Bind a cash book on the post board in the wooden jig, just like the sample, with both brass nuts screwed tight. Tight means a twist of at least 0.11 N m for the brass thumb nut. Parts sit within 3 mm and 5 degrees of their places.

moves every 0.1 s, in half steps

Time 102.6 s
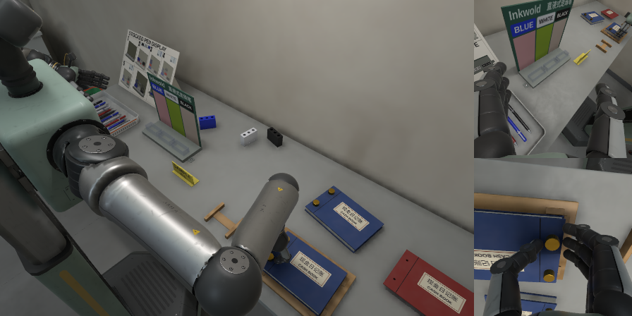C545 R519711359500600500417500555028t500476645i523523647m500522647r477523646e493611296 L359659507585551490496487401126t500576645i523426647m500426647r477426647e267642451

hold
hold
R498500499502498501500
R500494497502488501500
R501492498502448501500
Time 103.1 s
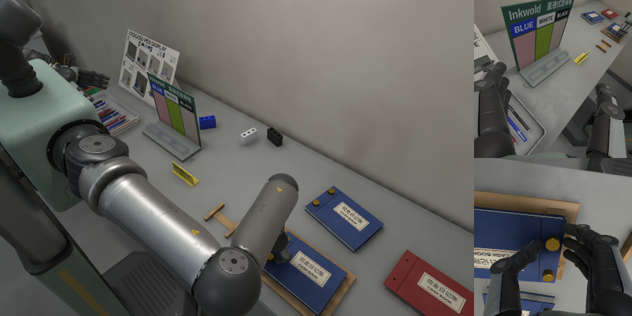C545 R519710358500600500414500552029t500476645i523523647m500522647r477523646e493611296 L359659507585551490496487401126t500576645i523426647m500426647r477426647e267642451

R498492499500406500500
R497494497500388500500
R498496499500382500500
R501498498500382500500
R498498499502380501500
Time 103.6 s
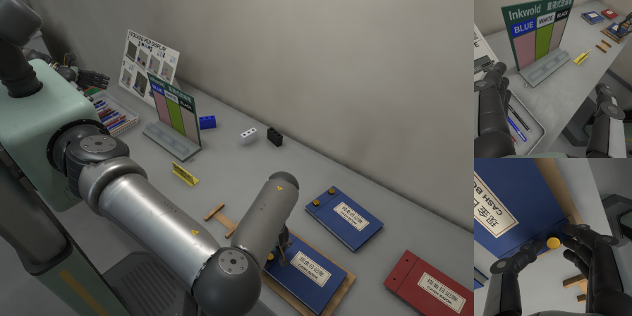C545 R519709358500600500410500456029t500476645i523523647m500522647r477523646e493610296 L359659507585551490496487401126t500576645i523426647m500426647r477426647e267642451

R498498499502382501500
R498500499501382498500
R498500499501382498500
R498500499500382500500
R500500500502384501500
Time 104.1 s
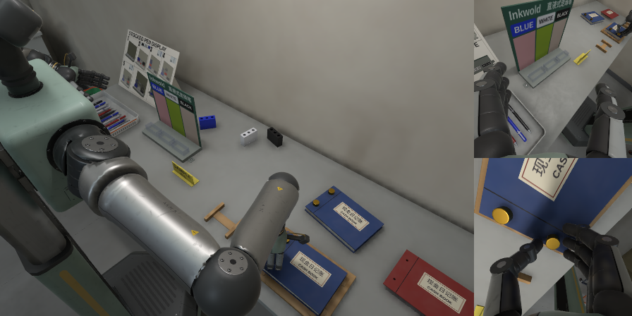C545 R519709358500600500498500400029t500476645i523523647m500522647r477523646e493610296 L359659507585551490496487401126t500576645i523426647m500426647r477426647e267642451

R500502500502382501500
R500502497501382498500
R498502499501390498500
R498502499500432500500
R500500500500474500500
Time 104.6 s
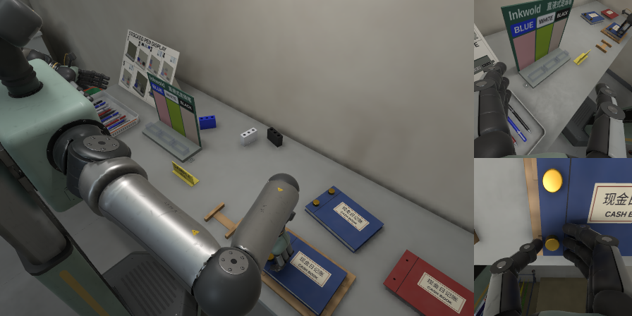C545 R519710358500600500580500440029t500476645i523523647m500522647r477523646e493611296 L359659507585551490496487401126t500576645i523426647m500426647r477426647e267642451

hold
hold
R497498500500504500500t500502500i500498500m500498500
R497496500500506500500t500505500i500495500m500495500r500496501
R497498500500508500500t500505500m500495500
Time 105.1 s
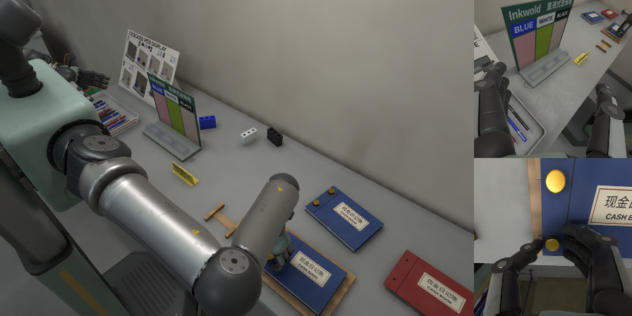C545 R519710358500600500581500441026t500477645i523521647m500521647r477522646e493611296 L359659507585551490496487401126t500576645i523426647m500426647r477426647e267642451

R498498499500508500500t500505500i500495500m500494500r500496500
R498498499500506500500t500505500i500495500r500494500
R498498499500514500500t500505498i500498499m500497499r500497499
R498500499500552500500t500513495i500495498m500493497r500493498
R498500499500594500500t500520490i500492496m500489495r500491496
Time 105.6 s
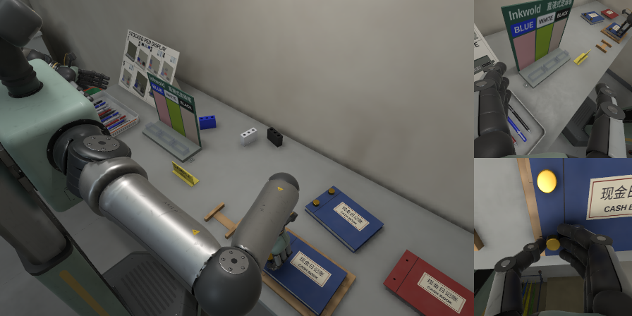C545 R519710358500600500567500426017t500482645i523515646m500517647r477515646e493611296 L359659507585551490496487401126t500576645i523426647m500426647r477426647e267642451

R500498497500614500500t500517492i500493497r500493497
R500498497498616499500t500515494i500495499m500486496r500495499
R500498497498618499500t500513495i500498500m500485495r500498500
R498496496500618500500t500512495
R497496497500618500500t500511496m500485495
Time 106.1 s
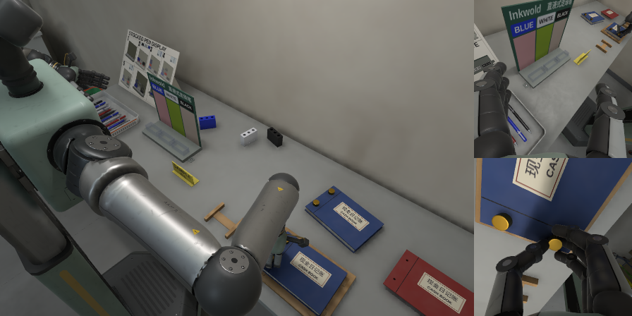C545 R519710358500600500466500406016t500485644i523508643m500519647r477508644e493610296 L359659507585552490496487401126t500576645i523426647m500426647r477426647e267642451

R497498497500618500500t500509497i500501501m500488497r500501501
R496498499500616500500t500508497i500502501m500489497r500502501
R494498500499618502500t500507498i500503501m500490497r500503501
R494498500499616502500t500505498i500503501m500491497r500503501
R494498500500618500500t500504498r500503501
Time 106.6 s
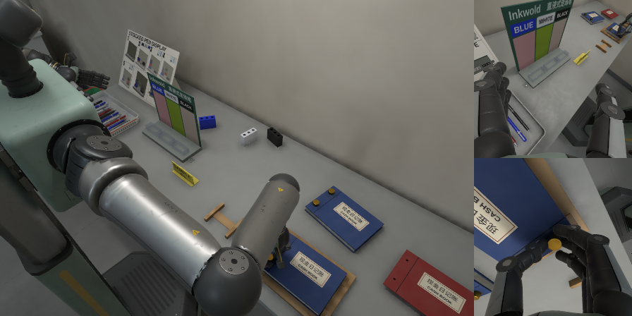C545 R519710358500600500401500487017t500484645i523510644m500518647r477510645e493610296 L359659507585552490496487401126t500576645i523426647m500426647r477426647e267642451

R496498502498618499500t500504499i500502501m500492498
R497498503500618500500m500491498
R499498502500618500500t500506498m500491497
R499498502500618500500m500492497
R500498503500618500500r500501500
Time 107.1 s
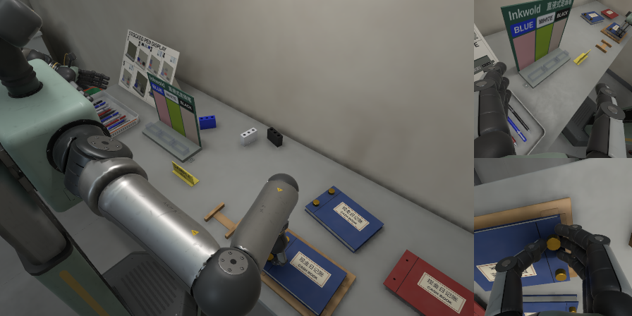C545 R519710358500600500444500583017t500482645i523512645m500517647r477512645e493610296 L359659507585551490496487401126t500576645i523426647m500426647r477426647e267642451

R500498503500618500500t500506498
R500498503500616500500i500501500m500493498
R499498502500618500500
R502498501500616500500
R502498501500618500500
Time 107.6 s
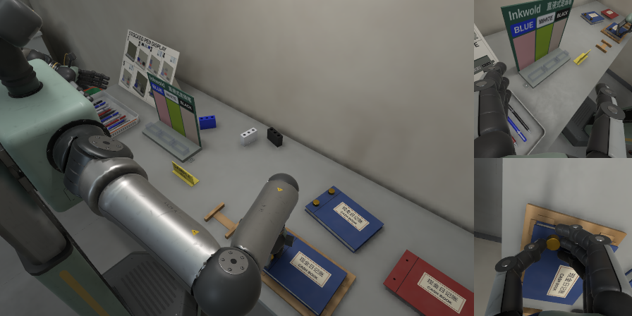C545 R519710358500600500548500588017t500482645i523512645m500517647r477513645e493610296 L359659507585551490496487401126t500576645i523426647m500426647r477426647e267642451

R500498500498618499500t500507497i500499500
R500498500498618499500
R500498500500616500500m500492497
R500498500500610500500r500499500
R501498498500570500500t500508497
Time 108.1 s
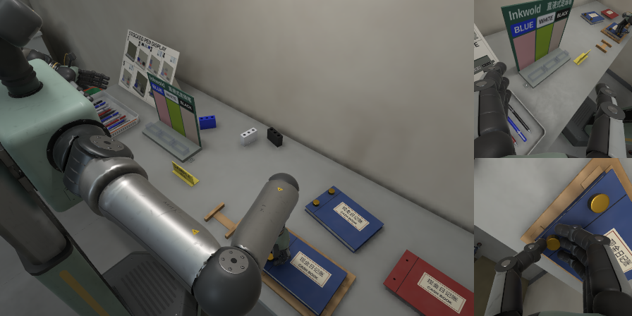C545 R519710358500600500600500500017t500482645i523512645m500517647r477513645e493610296 L359659507585551490496487401126t500576645i523426647m500426647r477426647e267642451

Rt500509497
hold
hold
R500498500500496500500t500504499m500496499
R500498500500486500500t500499500m500499500
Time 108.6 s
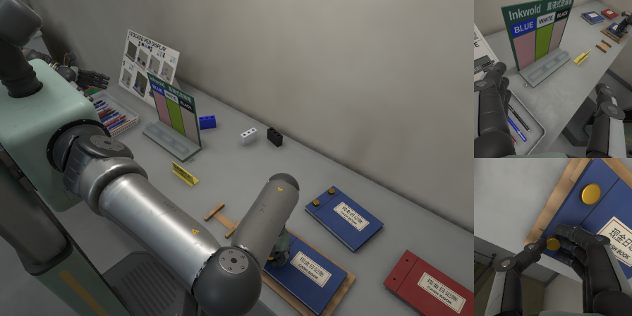C545 R519710358500600500600500491017t500482645i523512645m500517647r477512645e493610296 L359659507585551490496487401126t500576645i523426647m500426647r477426647e267642451

R500496500500446500500i500501500m500501500r500501500
R498496499500406500500
R498496499500388500500t500500499i500502500m500501500r500502500
R498496499501382498500t500499500i500502500m500502500r500502500
R498496499503382500500t500495499i500506500m500505499r500506500
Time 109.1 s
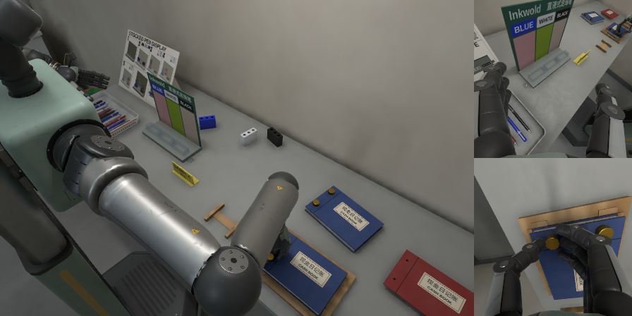C545 R519709358500600500569500573022t500479645i523514645m500519647r477514645e493610296 L359659507585551490496487401126t500576645i523426647m500426647r477426647e267642451

R498498499502380501500t500494500i500508501r500508501
R498500499500382500500t500496500i500507501
R498500499500380500500t500499500i500505501r500505501
R498498499500382500500
R498498499500382500500
